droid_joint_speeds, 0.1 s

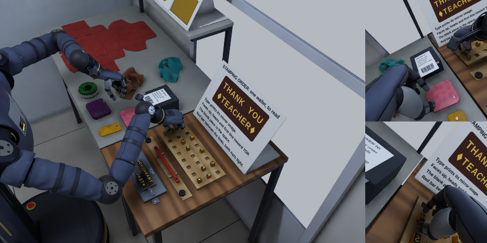R joints 56 21 -56 87 26 -73 44, 665 -72 36, 12 2 -99, 98 13 13, 10, tips 15 29 125, 15 65 126, 6 43 74, -10 41 66, -21 40 59. L joints 74 42 -68 129 50 -92 90, 483 92 143, 3 -24 -97, -99 -13 0, 11, tips 15 -28 124, 15 -65 125, 6 -44 74, -10 -40 66, -22 -39 59. Torso joints 630. Camera 346 -934 1061, 26 63 -73, 92 -38 0

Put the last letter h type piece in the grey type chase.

[0.00, 0.00, 0.00, 0.00, 0.00, 0.00, 0.00, 0.90, 0.000, 0.000, 0.000, 0.000, 0.000, 0.000, 0.000, 0.000, 0.000, 0.000, 0.000, 0.000, 0.000, 0.000, 0.000, 0.00, 0.00, 0.00, 0.00, 0.00, 0.00, 0.00, 0.88, 0.000, 0.000, 0.000, 0.000, 0.000, 0.000, 0.000, 0.000, 0.000, 0.000, 0.000, 0.000, 0.000, 0.000, 0.000, 0.000]
